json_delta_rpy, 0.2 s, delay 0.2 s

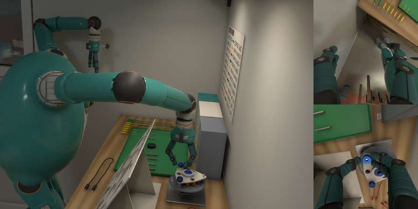R 449 -376 102, 1 0 -100, 84 -54 1, 23, tips 0 -20 145, 12 20 146, -12 20 146. L 253 375 298, 0 0 -100, 0 -100 0, 126, tips 0 75 145, 12 -74 147, -12 -74 147. Base. Camera -51 -1385 691, 34 89 -31, 94 -34 7

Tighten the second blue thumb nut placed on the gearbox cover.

{"right": {"position": {"x": 0.1, "y": -1.1, "z": 0.2}, "rotation": {"roll": -0.1, "pitch": 0.1, "yaw": 18.5}}}
